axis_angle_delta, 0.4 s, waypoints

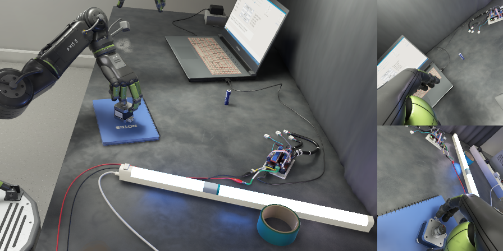R 548 -18 63, 0 0 -100, 76 -65 0, 56, tips 15 11 125, 23 82 125, 6 82 125, -10 41 66, -21 39 60. L 574 200 260, 0 0 -100, -100 0 0, 96, tips 15 12 123, 21 -106 124, 4 -106 125, -13 -107 122, -28 -104 102. Camera 614 -959 644, 10 82 -56, 99 -5 11

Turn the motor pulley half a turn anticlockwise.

right position: -0.2 0.2 1.3; rotation: 0.00 0.00 -1.00 18.4; gripper: 4.3; thumb: 0.0 0.8 -0.1; index: 0.0 -0.6 0.0; middle: 0.0 -0.6 -0.1; ring: 0.0 0.0 -0.1; little: 0.0 0.0 0.0
left position: 0.0 0.0 0.0; rotation: 0.79 -0.60 0.10 0.1
